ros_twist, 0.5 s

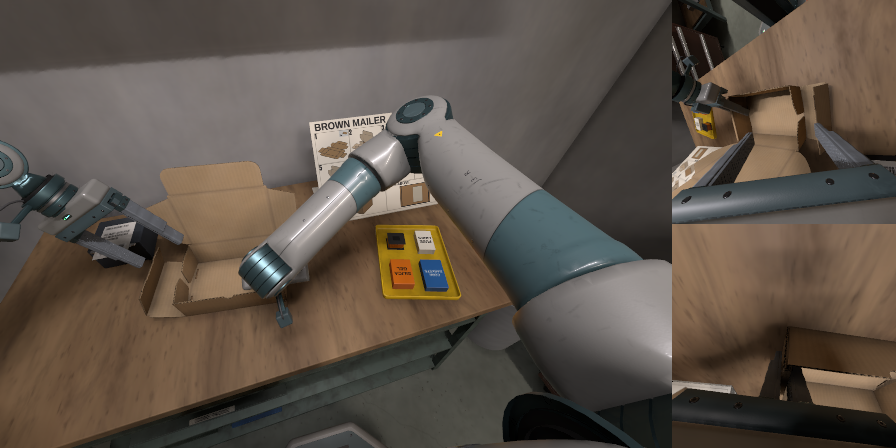R 531 21 880, 52 -4 -86, 7 100 0, 9. L 570 268 1016, -4 -49 -87, 7 87 -49, 110. Base. Head -14 46. Camera 134 -17 1465, 67 -17 -72, -24 -97 0

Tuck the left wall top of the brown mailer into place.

right_twist: {linear: {x: 0.000, y: 0.000, z: 0.000}, angular: {x: 0.00, y: 0.00, z: 0.00}}
right_gripper: {position: 0.000}
left_twist: {linear: {x: 0.002, y: 0.030, z: -0.076}, angular: {x: -0.05, y: 0.00, z: 0.00}}
left_gripper: {position: 0.110}
cmd_vel: {linear: {x: 0.000, y: 0.000}, angular: {z: 0.000}}
head: {pan: 0.00, tilt: 0.00}
